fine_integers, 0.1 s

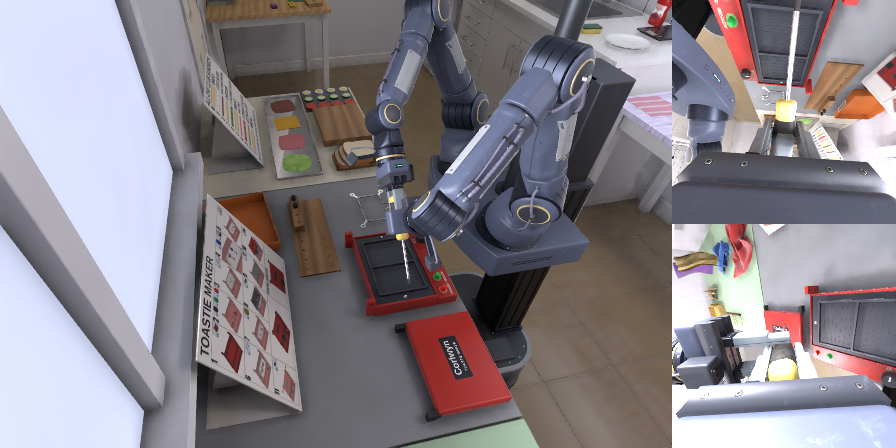R 392 195 1061, 0 71 -70, -1 -70 -71, 29. L 391 203 1056, 0 -71 -71, 100 0 0, 32. Base. Camera 662 840 1691, -14 -71 -69, -98 20 -1
39242,19547,106128,-23518,72,-7,2908,39078,20316,105579,17625,17606,-7264,3206,0,0,0

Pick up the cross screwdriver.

39252,19577,106112,-23506,71,-17,34,39087,20317,105610,17623,17598,-7258,5606,-7,-11,-4
